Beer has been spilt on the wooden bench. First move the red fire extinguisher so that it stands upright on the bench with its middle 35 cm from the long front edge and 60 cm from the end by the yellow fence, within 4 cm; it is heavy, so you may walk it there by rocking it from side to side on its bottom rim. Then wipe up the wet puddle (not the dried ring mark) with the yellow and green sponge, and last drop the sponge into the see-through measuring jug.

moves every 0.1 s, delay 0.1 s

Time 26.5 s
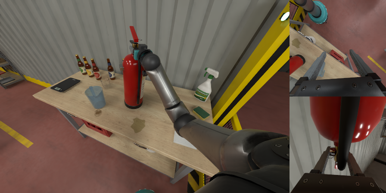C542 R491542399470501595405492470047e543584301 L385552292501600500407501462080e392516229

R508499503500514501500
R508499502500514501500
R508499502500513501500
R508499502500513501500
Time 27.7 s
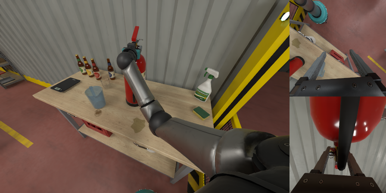C542 R491542403510504599401495510047e519579299 L385552292501600500407501462080e392516229

R492501507498501497500
R494501506498501497500
R497501506
R500501505499501499500
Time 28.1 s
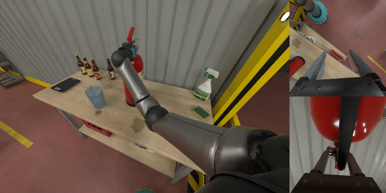C542 R485543407510506599401500510047e516574302 L385552292501600500407501462080e392516229

hold
hold
R502501504499501500500
hold
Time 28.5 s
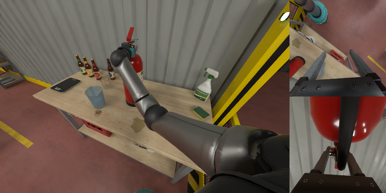C542 R485543407510506599401500510047e515574302 L385552292501600500407501462080e392516229

hold
R498500503
R494499503498501499500
R490499505497501498500
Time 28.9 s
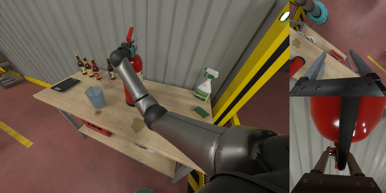C542 R484543407511506599401501511047e514573302 L385552292501600500407501462080e392516229

R487498508497500497500
R485498509496500496500
R485498510496500496500
R485498510496499497500
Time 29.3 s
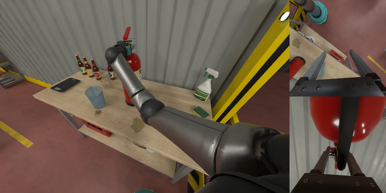C542 R480542410512509599401505511047e511568304 L385552292501600500407501462080e392516229

R486499509496499497500
R488499507497497497500
R491499505498495498500
R494500504498492499500
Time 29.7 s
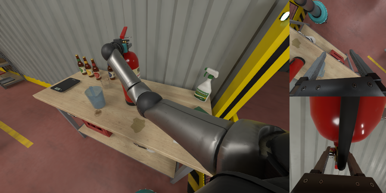C542 R475542413510511599401510509047e509562306 L385552292501600500407501462080e392516229

R496500503499491499500
R497500503499490499500
R497500503499489499500
R497500503500488500500e517507505
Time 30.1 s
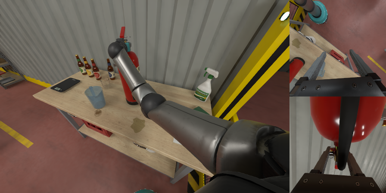C542 R474542415494513599401510493047e513565307 L385552292501600500407501462080e392516229

R497500503500487500500
R497500504500486500500
R496500505501486500500
R496500504501487500500
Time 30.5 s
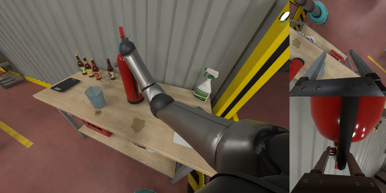C542 R474542416474514596404510473047e522567310 L385552292501600500407501462080e392516229

R496500504501488500500
R496500504501488500500
R495500503501488500500
R495500503501490500500
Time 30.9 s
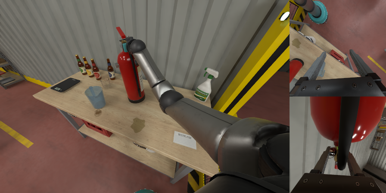C542 R473542418457514589411510455047e531565314 L385552292501600500407501462080e392516229

R497500502501492500500
R498500502501493501500
R501500502501495502500
R506500502501497503500
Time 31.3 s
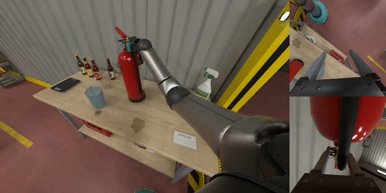C542 R474542418448513584416509446047e536563315 L384552292501600500407501462080e392516229

R509500501501498504500
R511501501501499504500
R512501501501500505500
R512501501501500504500
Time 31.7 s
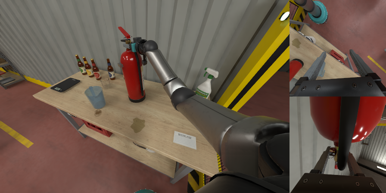C542 R479542419446511583417505445047e539565315 L384552292501600500407501462080e391516229

R510501501501500504500
R506501502501500503500
R503501502501500502500
R500501502
